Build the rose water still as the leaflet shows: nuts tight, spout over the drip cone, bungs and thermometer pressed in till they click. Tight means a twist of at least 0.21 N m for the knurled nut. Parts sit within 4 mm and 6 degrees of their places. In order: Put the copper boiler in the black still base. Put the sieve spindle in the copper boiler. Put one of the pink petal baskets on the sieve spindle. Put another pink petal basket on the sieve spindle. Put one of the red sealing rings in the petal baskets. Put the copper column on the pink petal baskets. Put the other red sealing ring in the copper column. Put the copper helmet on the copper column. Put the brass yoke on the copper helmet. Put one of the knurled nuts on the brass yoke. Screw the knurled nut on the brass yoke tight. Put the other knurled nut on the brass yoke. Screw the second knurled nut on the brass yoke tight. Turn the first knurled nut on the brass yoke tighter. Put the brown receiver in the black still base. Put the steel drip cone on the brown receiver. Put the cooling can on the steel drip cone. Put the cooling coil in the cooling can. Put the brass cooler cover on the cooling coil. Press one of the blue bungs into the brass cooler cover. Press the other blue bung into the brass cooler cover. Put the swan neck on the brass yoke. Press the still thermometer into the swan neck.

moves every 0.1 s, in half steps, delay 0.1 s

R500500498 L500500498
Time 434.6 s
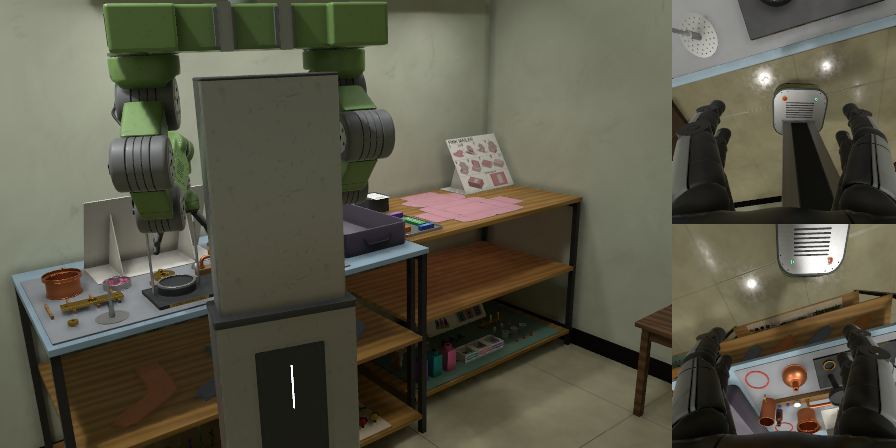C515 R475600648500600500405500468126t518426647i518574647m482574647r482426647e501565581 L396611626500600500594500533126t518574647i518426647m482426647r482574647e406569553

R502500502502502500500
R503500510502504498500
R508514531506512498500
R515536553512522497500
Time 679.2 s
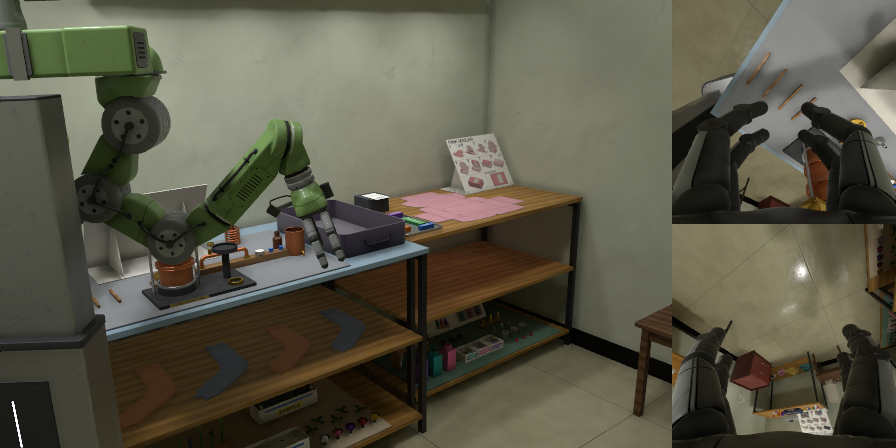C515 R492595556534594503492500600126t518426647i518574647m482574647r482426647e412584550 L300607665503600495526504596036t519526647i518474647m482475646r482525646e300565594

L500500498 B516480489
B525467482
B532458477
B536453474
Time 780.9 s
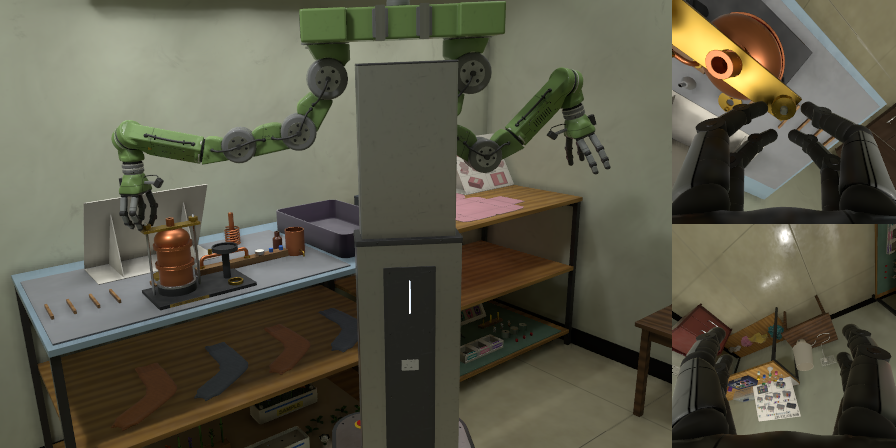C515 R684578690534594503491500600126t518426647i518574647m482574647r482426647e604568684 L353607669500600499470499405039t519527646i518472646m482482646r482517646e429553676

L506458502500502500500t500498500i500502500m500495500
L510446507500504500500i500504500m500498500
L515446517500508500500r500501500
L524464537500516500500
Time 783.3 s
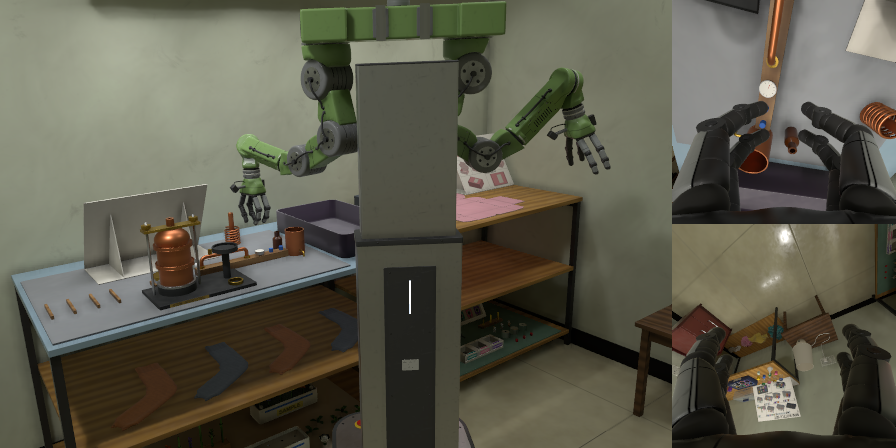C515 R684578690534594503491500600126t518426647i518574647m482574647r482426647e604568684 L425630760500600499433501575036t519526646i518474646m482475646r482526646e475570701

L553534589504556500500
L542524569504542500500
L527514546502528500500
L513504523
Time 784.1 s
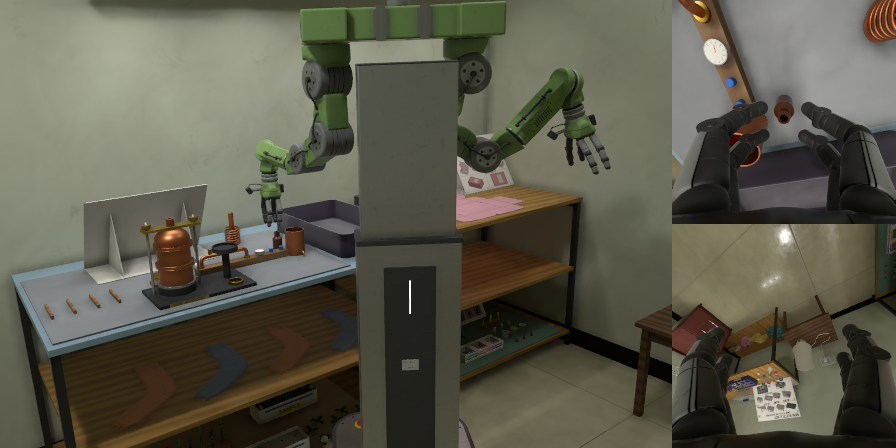C515 R684578690534594503491500600126t518426647i518574647m482574647r482426647e604568684 L436637779500600499467501594036t519526646i518474646m482475646r482526646e475570713

hold
hold
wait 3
L498500496
L498502496
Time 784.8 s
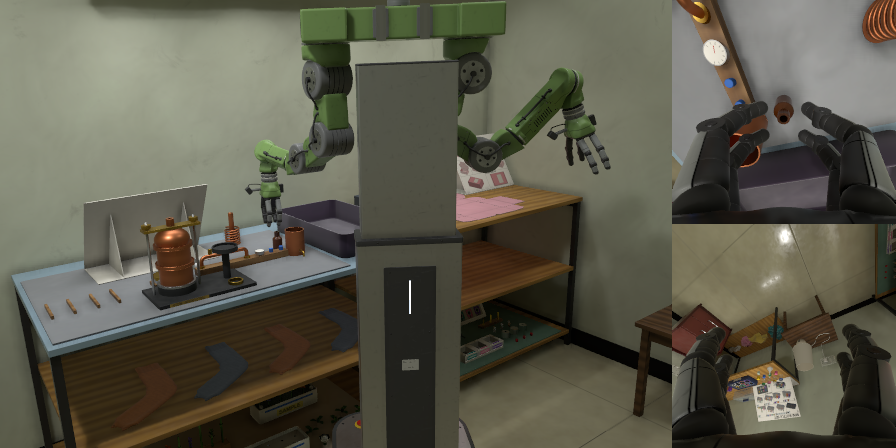C515 R684578690534594503491500600126t518426647i518574647m482574647r482426647e604568684 L436637779500600500467500594036t519526646i518474646m482475646r482526646e475570713

hold
hold
L498502498e498488502
L498518496
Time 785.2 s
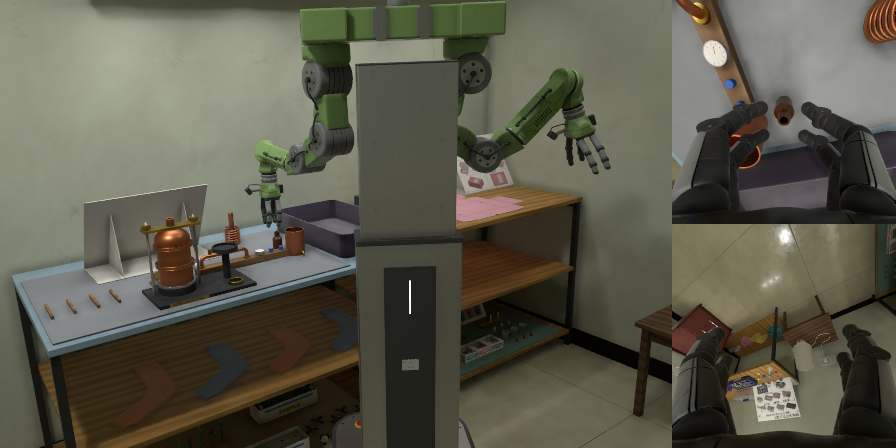C515 R684578690534594503491500600126t518426647i518574647m482574647r482426647e604568684 L436638778500600500467500594036t519526646i518474646m482475646r482526646e475570713

L496538496502498498500
L498550496
L498546500
L500528500
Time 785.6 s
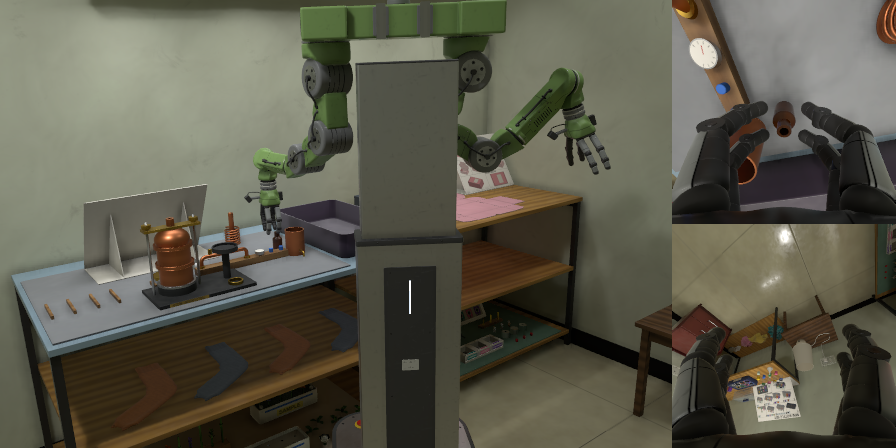C515 R685578690534594503491500600126t518426647i518574647m482574647r482426647e604568684 L435645778501600500466500594036t519526646i518474646m482475646r482526646e474570713

hold
L502498498
hold
hold
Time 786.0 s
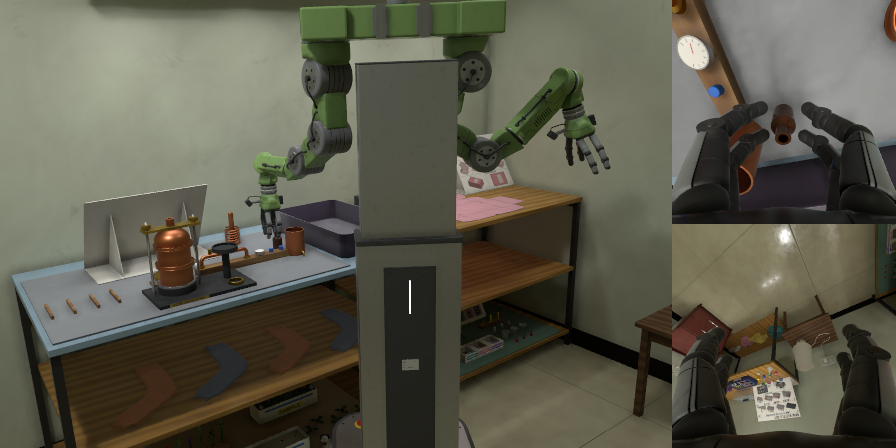C515 R684578690534594503491500600126t518426647i518574647m482574647r482426647e604568684 L435648778500600500466500594036t519526646i518474646m482475646r482526646e474571713

hold
L498500498500498500500t500498500i500502500m500502500r500498500
Lt500495500i500504500m500504500r500496500
L500500498500500500500i500504500r500496500
L500500498500502500500t500495500i500504500m500504500r500496500
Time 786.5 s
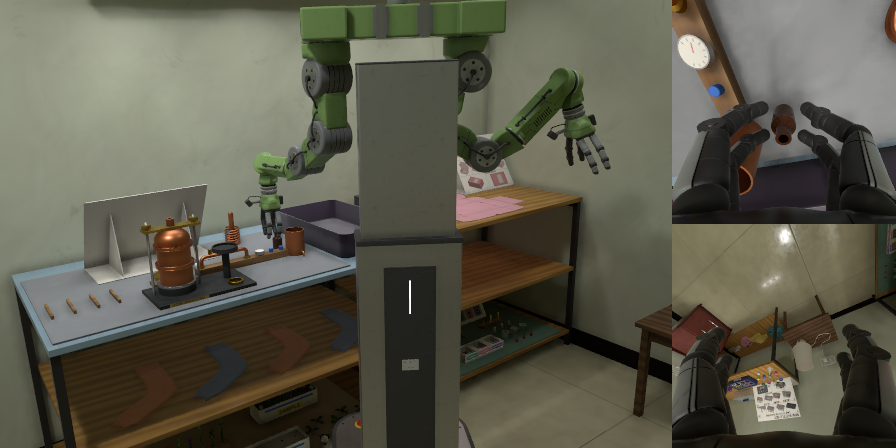C515 R684578690534594503491500600126t518426647i518574647m482574647r482426647e604568684 L435648778500600500466500594033t519524646i518475646m482476646r482525646e474571713

Lt500495500i500504500m500504500r500496500
Lt500495500i500504500m500504500r500496500
Lt500495500i500504500m500504500r500496500
Lt500495500i500504500m500504500r500496500
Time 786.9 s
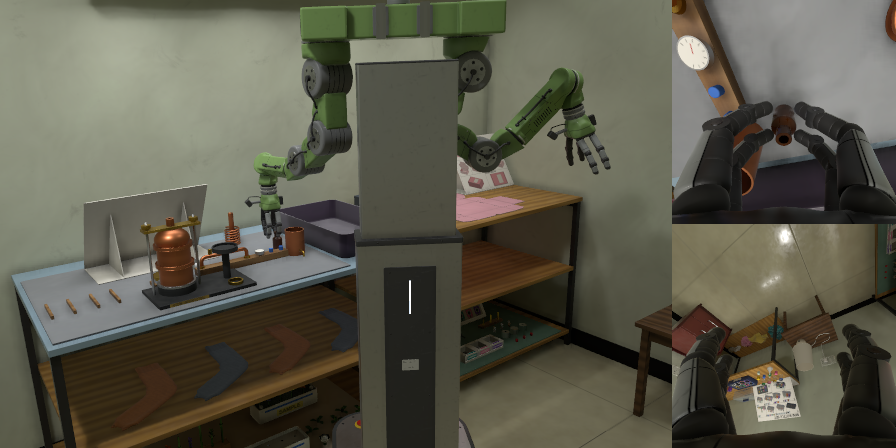C515 R684578690534594503491500600126t518426647i518574647m482574647r482426647e604568684 L435648778500600500467500594022t519518646i518480646m482481646r482520646e474571713

Lt500495500i500504500m500504500r500496500
Lt500495500i500504500m500504500r500496500
Lt500495500i500504500m500499500r500501500
Lt500495500i500504500m500499500r500501500
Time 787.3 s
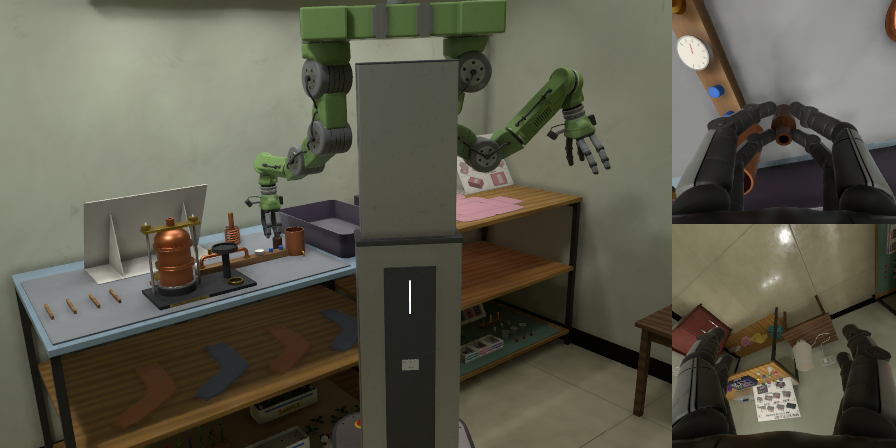C515 R684578690534594503491500600126t518426647i518574647m482574647r482426647e604568684 L435648778500600500467500594011t519512646i518485646m482484647r482517647e474571714

L498500498500498500500t500495500i500504500
Lt500495500i500504500
Li500505500
L500498496i500505500
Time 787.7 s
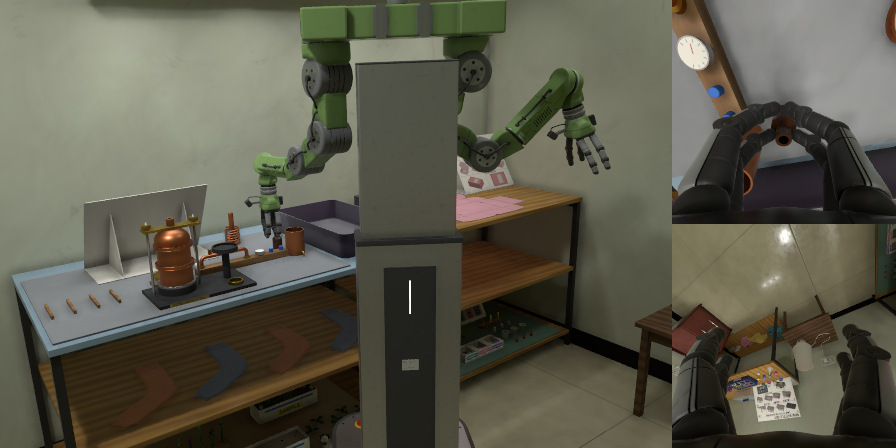C515 R684578690534594503491500600126t518426647i518574647m482574647r482426647e604568684 L435649778500600500466500594001t519506646i518489646m482483647r482518647e474571714

Li500505500
Li500502499m500502499r500498499
Lt500495498i500507497m500508498r500492498
Lt500499499i500504499m500505500r500496500
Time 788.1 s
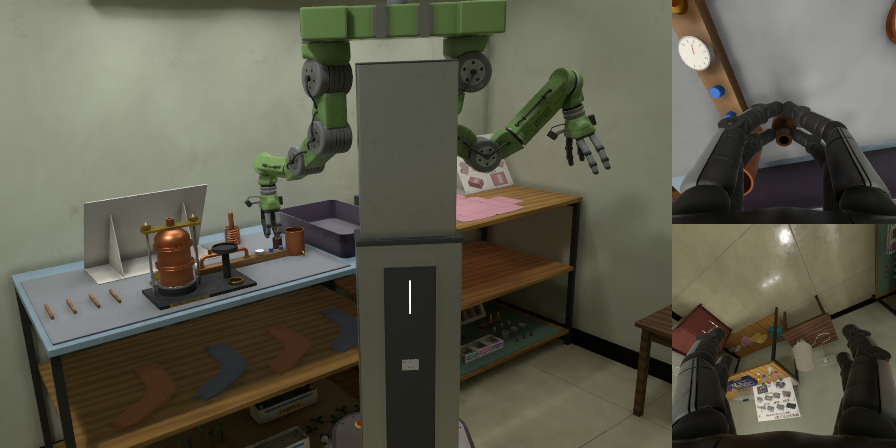C515 R684578690534594503491500600126t518426647i518574647m482574647r482426647e604568684 L435648778500600500466500594000t519505647i518492647m482483647r482517647e474571713

Lt500498499i500503499m500501500r500499500
L500498500t500494497i500509496m500507497r500493497
Lt500489495i500515493m500514494r500486494
Lt500488494i500517491m500516493r500484493
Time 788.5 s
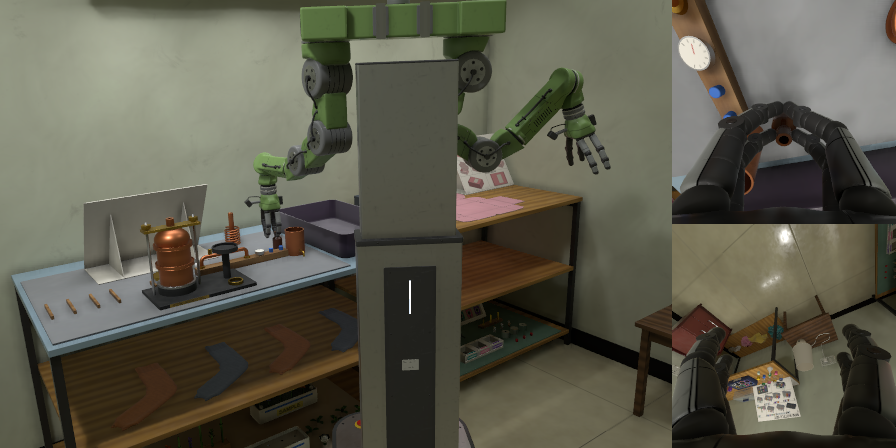C515 R685578690534594503491500600126t518426647i518574647m482574647r482426647e604568684 L435648778500600500466500594000t519505647i518492647m482484647r482516647e474571713

hold
hold
L500478496
L498454496
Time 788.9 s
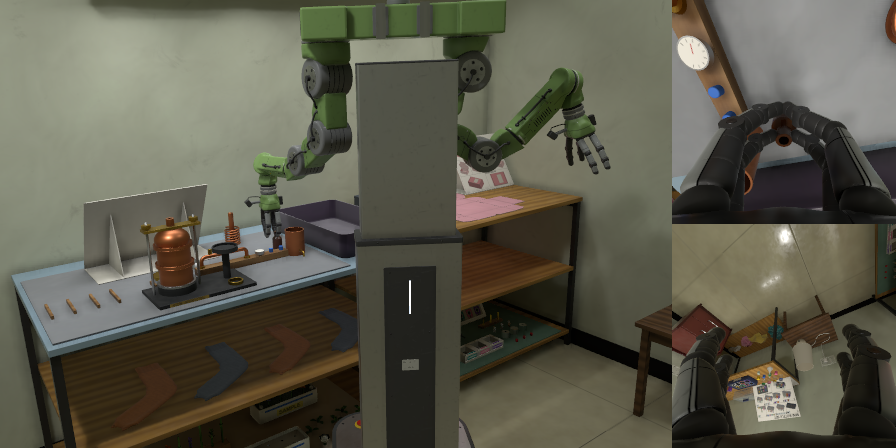C515 R684578690534594503491500600126t518426647i518574647m482574647r482426647e604568684 L435648778500600500466500594000t519504646i518493646m482485646r482515646e474571714

L498426494
L497412488500498500500
L482418469500490500500
L465436446500482500500
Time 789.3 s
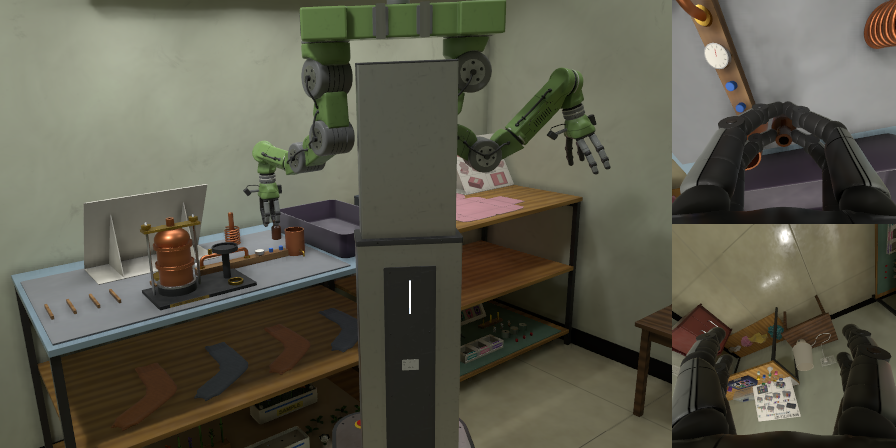C515 R684578690534594503491500600126t518426647i518574647m482574647r482426647e604568684 L434635777500600501465499594000t519504646i518493646m482486646r482515646e475568711

L445458417498472498500
L432472396498464498500
L435484378498458500500
L446490369498454502500
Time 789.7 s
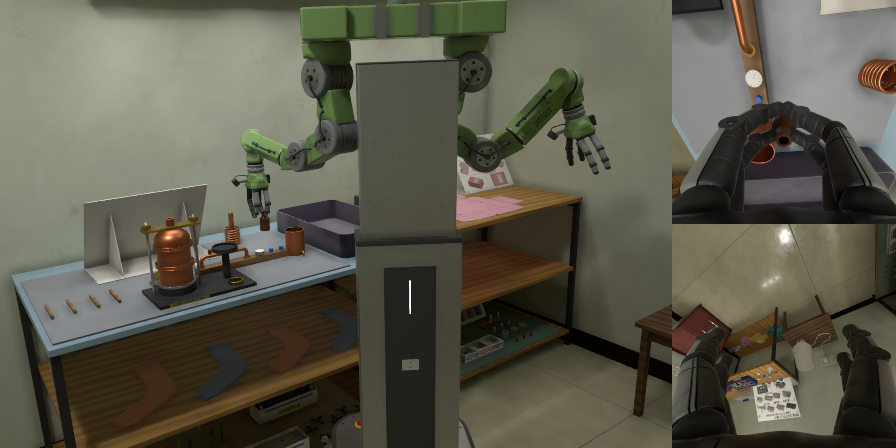C515 R685578690534594503491500600126t518426647i518574647m482574647r482426647e604568684 L425625762500600501449499586000t519504646i518493646m482486646r482515646e474567703

L470500362498448502500
L494508359498446502500
L516512361500444502500
L528510363500444502500
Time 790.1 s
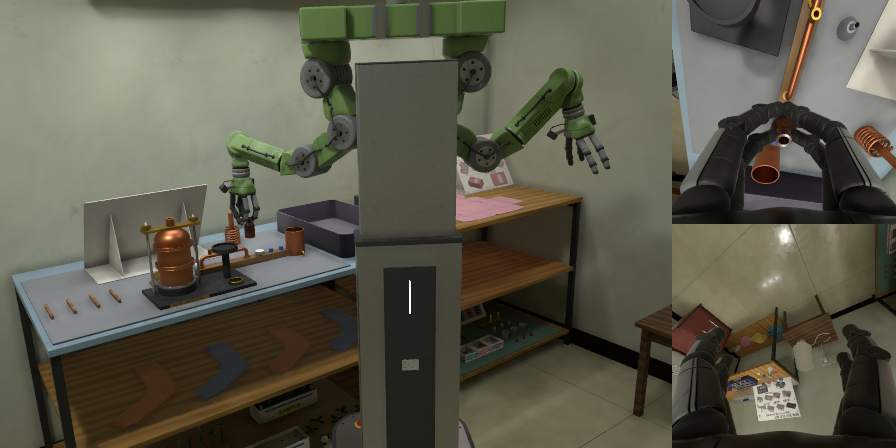C515 R684578690534594503491500600126t518426647i518574647m482574647r482426647e604568684 L418625735499600502423498563000t519504646i518493646m482486646r482515646e481569690

L536514366500444502500
L538520368498442502500
L528526371498440500500
L511528378500440500500e546496501
